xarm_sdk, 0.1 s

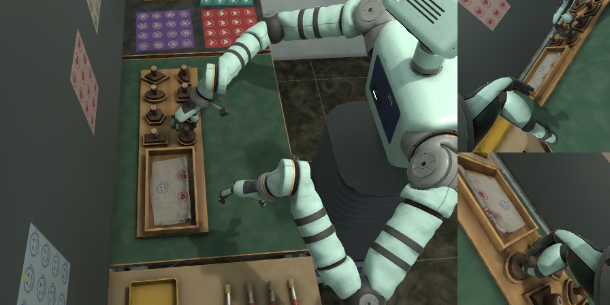R 609 -105 65, 0 1 -100, 97 25 0, 15, tips 12 24 105, 17 51 105, 4 52 105. L 473 174 137, 0 0 -100, -97 26 0, 81, tips 13 10 103, 18 -89 104, 3 -90 106. Base. Camera 581 623 1095, -7 -53 -85, -100 9 3
right.set_servo_cartesian([608.8, -105.4, 65.0, -179.8, -0.4, 104.5])
right.set_gripper_position(158)
right.move_thumb(12.1, 24.0, 104.7)
right.move_index(17.0, 51.1, 105.4)
right.move_middle(3.6, 52.1, 105.2)
left.set_servo_cartesian([472.8, 173.8, 137.1, -179.9, 0.3, -105.1])
left.set_gripper_position(850)
left.move_thumb(12.6, 10.3, 103.1)
left.move_index(17.7, -89.3, 104.1)
left.move_middle(2.9, -89.9, 105.6)
base.move(0.0, 0.0, 0.0)

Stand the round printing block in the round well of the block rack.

right.set_servo_cartesian([608.9, -105.6, 63.1, -179.9, -0.4, 104.5])
right.set_gripper_position(0)
right.move_thumb(14.1, 44.5, 97.6)
right.move_index(17.4, 37.0, 99.9)
right.move_middle(4.1, 45.2, 102.2)
left.move_thumb(12.6, 10.7, 103.8)
left.move_index(17.6, -89.4, 104.1)
left.move_middle(3.0, -90.1, 105.5)
base.move(0.2, 0.1, 0.0)
